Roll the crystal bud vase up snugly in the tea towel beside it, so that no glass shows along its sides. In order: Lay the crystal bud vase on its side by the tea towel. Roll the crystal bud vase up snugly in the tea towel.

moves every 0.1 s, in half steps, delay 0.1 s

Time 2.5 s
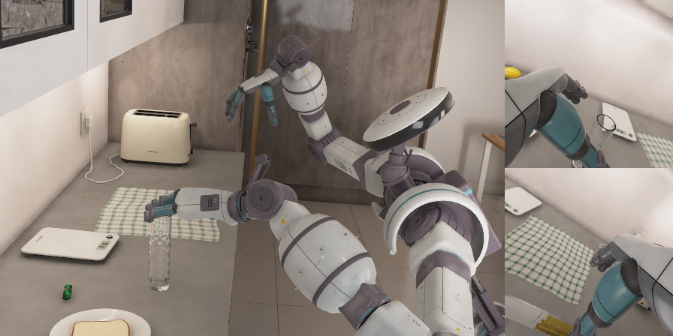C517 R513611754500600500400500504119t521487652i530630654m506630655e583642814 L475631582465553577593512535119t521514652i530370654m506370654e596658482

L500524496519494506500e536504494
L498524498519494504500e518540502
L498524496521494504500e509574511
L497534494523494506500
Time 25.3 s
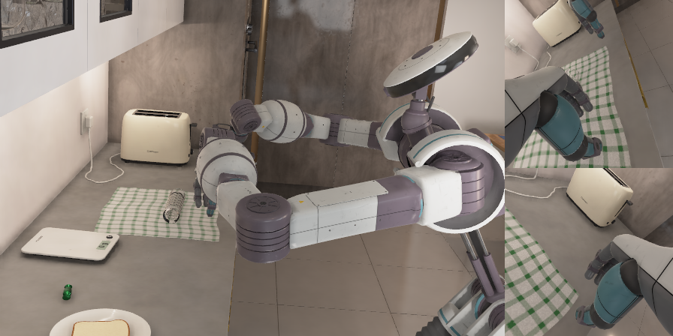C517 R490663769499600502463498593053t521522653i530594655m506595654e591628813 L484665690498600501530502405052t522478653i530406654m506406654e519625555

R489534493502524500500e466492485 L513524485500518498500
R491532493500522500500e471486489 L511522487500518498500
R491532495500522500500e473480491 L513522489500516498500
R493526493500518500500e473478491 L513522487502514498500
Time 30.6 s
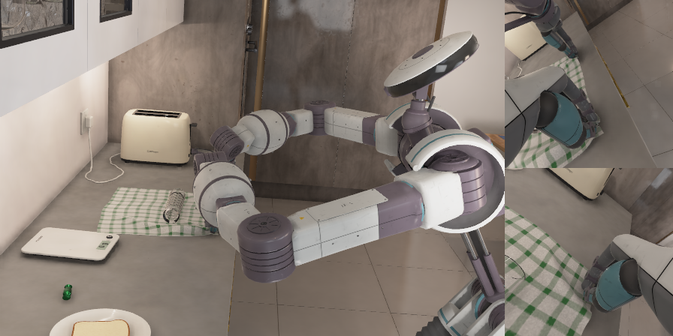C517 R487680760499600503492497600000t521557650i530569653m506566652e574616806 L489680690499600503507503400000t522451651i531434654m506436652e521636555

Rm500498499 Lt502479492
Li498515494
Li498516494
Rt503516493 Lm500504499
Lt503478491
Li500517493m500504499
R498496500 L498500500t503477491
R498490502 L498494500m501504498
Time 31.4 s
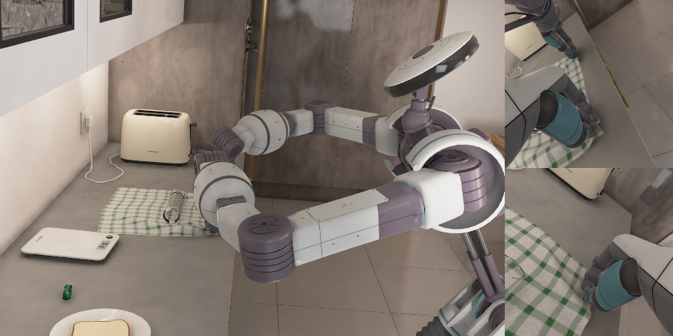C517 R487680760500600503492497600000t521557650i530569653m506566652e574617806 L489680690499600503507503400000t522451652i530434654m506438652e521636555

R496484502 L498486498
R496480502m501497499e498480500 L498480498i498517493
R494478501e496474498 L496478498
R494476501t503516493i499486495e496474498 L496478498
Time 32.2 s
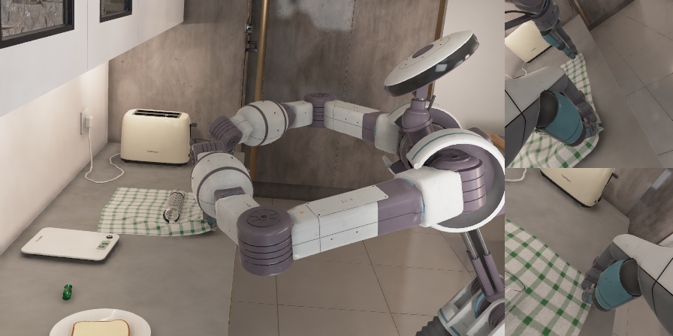C517 R485672761500600503492497600000t521552653i530570655m506567654e573610806 L487672690499600503507503400000t521451652i529434655m506438653e521632555

R492486503m500501500e494478497 L492486499
R492488503t502512496i500493497m500497498e496480498 L492488501e494492503
R496494502t502517494i500490496m500495497 L494494501t502476490e496492502
Rt504527488i499483492m501491496
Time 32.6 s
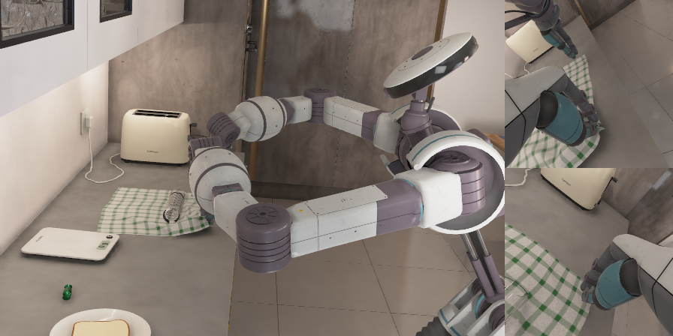C517 R483669761500600503492497600000t521553653i530566655m506565654e572605806 L485669690499600503507503400000t523451652i532434655m506439652e520631556

R500500500
hold
hold
Rt504523490
R500502502t503519492i499487494m500497498
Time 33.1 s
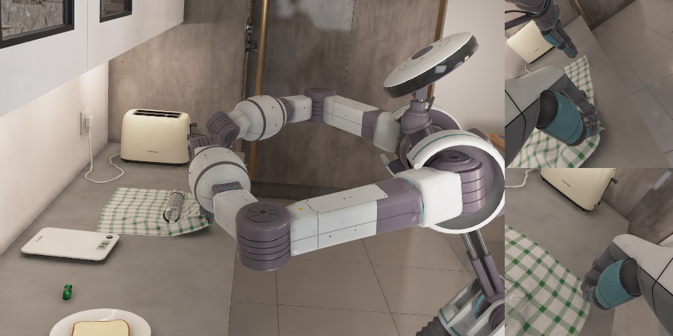C517 R483669761500600503492497600000t520555652i530566654m506563653e572605806 L485669690499600503507503400000t523451652i532434655m506439652e520630556

R502504502500502500500t502499498i500503499m499511501
R504508504t501476501i500517501m499528504
R504510504500504500500t501470502i500520501m500523502
R507512505500506500500t500472502i500519501m500514500
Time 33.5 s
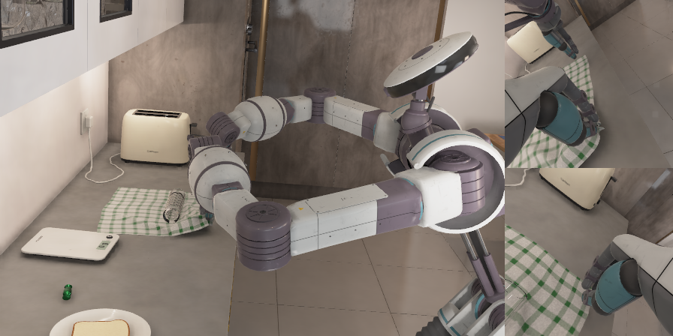C517 R483670762500600503493497600016t521543652i529576655m505582656e572605806 L485669690499600503507503400000t523451652i532434655m506439652e520630556

R507512505500506500500i500513500m500508499
R507514505502504500500
R507516505502504500500
R506518503500504500500
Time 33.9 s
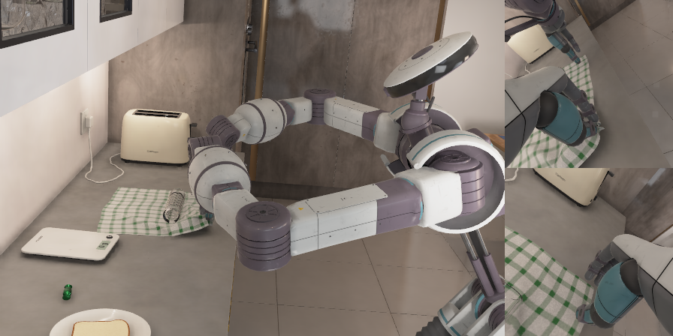C517 R484673763500600504497496600050t521523653i529593655m505593655e572606806 L485669690499600503507503400000t523451652i532434655m506439652e520630556

R504518504
R504518502500502500500
R504516500
R502516500
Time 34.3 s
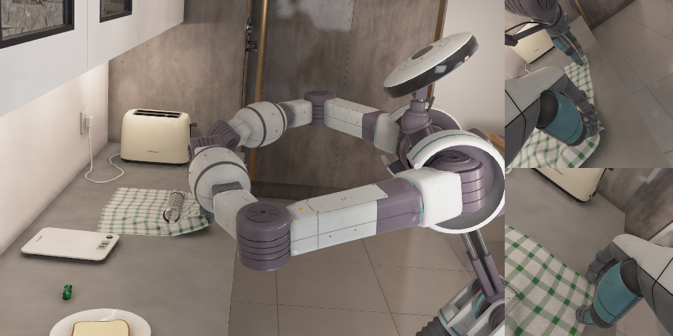C517 R486677764500600504499496600051t521522653i529594655m505593655e573608806 L485669690499600503507503400000t523451652i532434655m506439652e520630556

R502514500
R502514500
R502512500
R500510500
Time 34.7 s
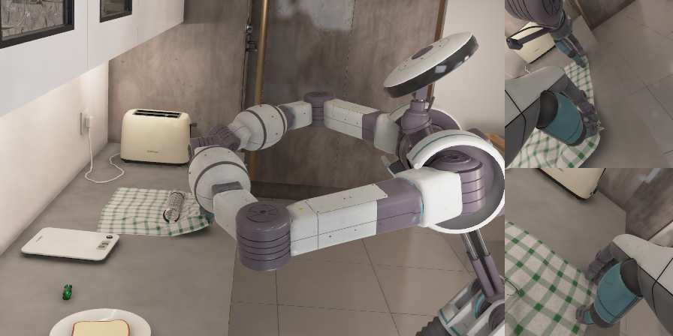C517 R486679763500600504499496600051t521522653i529594655m505593655e573609806 L485669690499600503507503400000t523451652i532434655m506439652e520630556

R500510500
hold
hold
R500510498502500498500t501502500i500499500m500499500
Rt501503500i500497500m500497500
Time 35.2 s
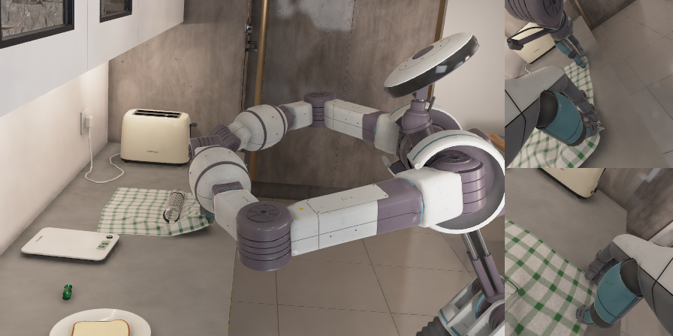C517 R486680763499600503499497600050t521523653i529594655m505593655e573609806 L485669690499600503507503400000t523451652i532434655m506439652e520630556

R502510496t501505499i500497499m500498499
R500508496504500500500t501513498i500492498m500496498
R500508496t502522496i500487497m500493498
R500508496t502525494i500485497m501492498
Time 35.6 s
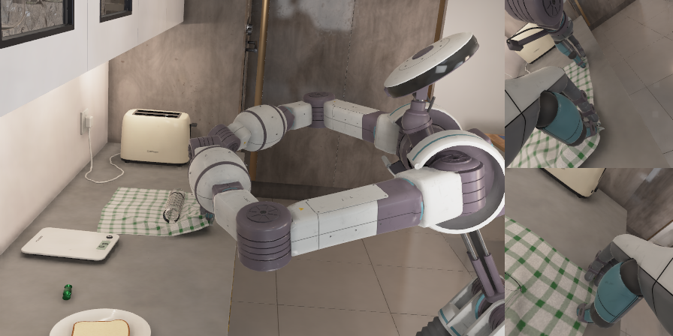C517 R486680762500600503499497600041t521528652i529589654m506590654e572609806 L485669690499600503507503400000t523451652i532434655m506439652e520630556

Rt502520495i500488498m501492499
R502502498t501513496i500491498m500493499
R501500494502500500500t500507499i500494499m500494500
Rt500504500i500495500m500495500
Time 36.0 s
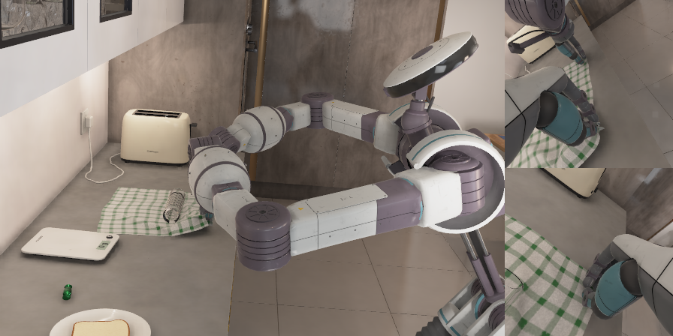C517 R486681762500600504499496600002t524554647i529572651m506580652e571609805 L485669690499600503507503400000t523450652i532434655m506439652e519630556

R499502494502500500500m500496500e494490497
R500500496i500495499m500496500e494484497
R499500494t500501500i500496499e491482493
R500500496e493486495
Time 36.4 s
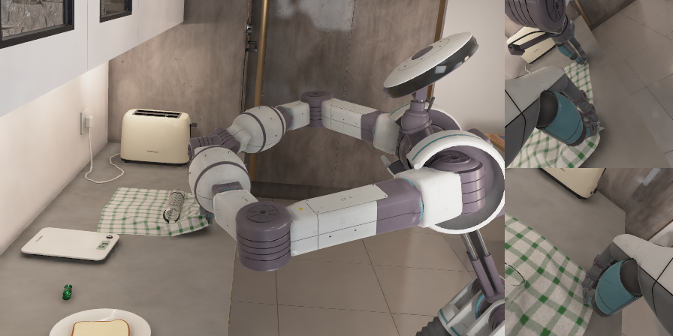C517 R486681761500600505499495600000t523555648i529570652m506574652e570608804 L485669690499600503507503400000t523450652i532434655m506439652e519630556

R500500496502500500500t500502500m500499500e493490495
R502504496t500505499i500494499m500498500e494498497
R499500494t501510497i500491498m500496500e494492497
R500504496t501509497i500492497e494488497
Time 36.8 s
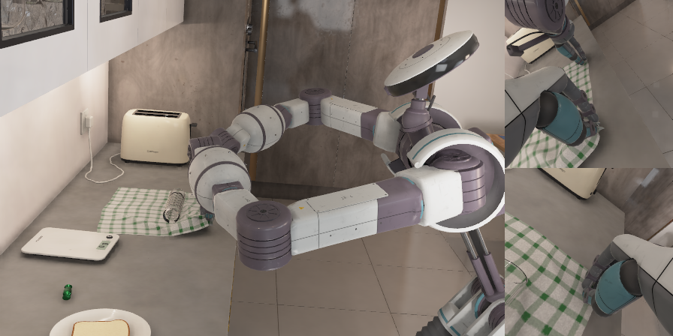C517 R486680760500600506499494600000t523555648i530570652m506572652e569606804 L485669690499600503507503400000t523450652i532434655m506439652e520629556

R500502496t498488505i500505502m500504503e493484495
R500502496500500500500t499491505i500502502m500502503e493488495
R500502496t499494504i500501502m500499502e496492496
Rt499498502i500497500m500496500
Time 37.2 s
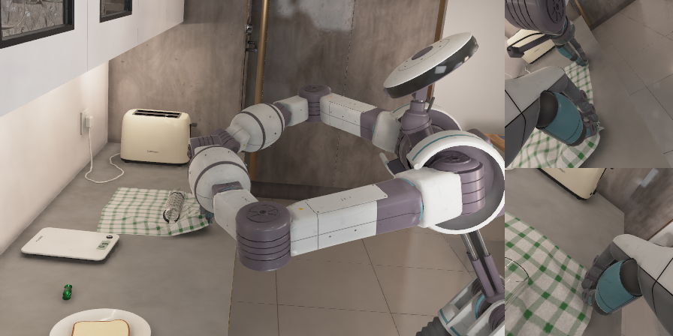C517 R486680759500600507499493600000t522551651i530572654m506572654e568603803 L485669690499600503507503400000t523450652i532434655m506439652e519630556

R500506498t499499502i500495500m500495500
Rt499500501m500495500
Rt499501501i500495500m500495500
Rt499502501i500494500m500495500
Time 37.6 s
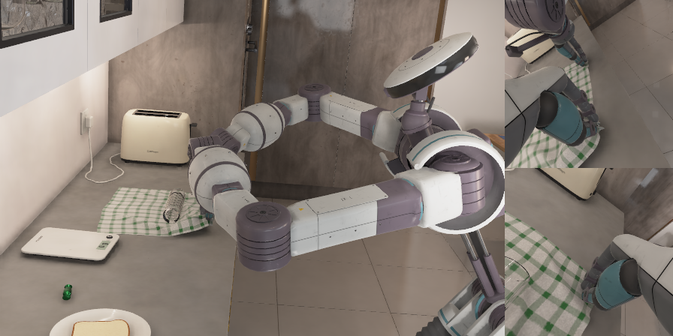C517 R486680758500600507499493600000t522554653i530569655m506567655e567602803 L485669690499600503507503400000t523450652i532434655m506439652e519630556

Ri500493499m500495500
R500508500t500501499m500498499
Rt501513495i499486495m500494497
Rt502523490i498480492m500491495
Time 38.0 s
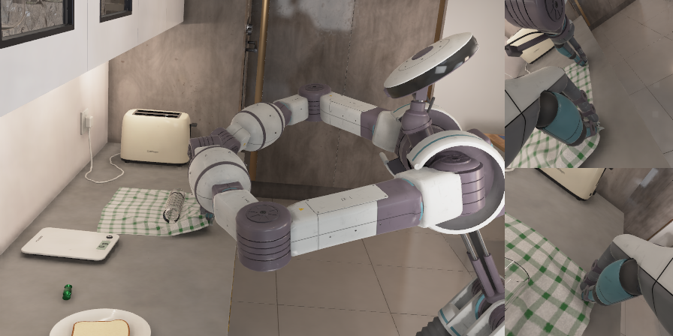C517 R486680758500600507499493600000t522554654i530568656m506563655e567602803 L485669690499600503507503400000t523450652i532434655m506439652e519630556

R500504500t503528488i498478490m501490495
R500500500i499478491m501492496e495486494
R498494500e495476494
R498490500i493483492e495474494
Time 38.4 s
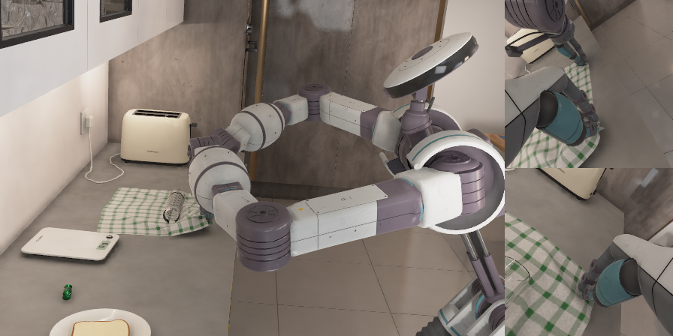C517 R486680758500600507499493600000t522557653i535563655m506560654e567602802 L485669690500600503507503400000t523450652i532434655m506439652e520630556

R500490500t503524489
R498484500i496482492
R498484502i503478491
R498486502
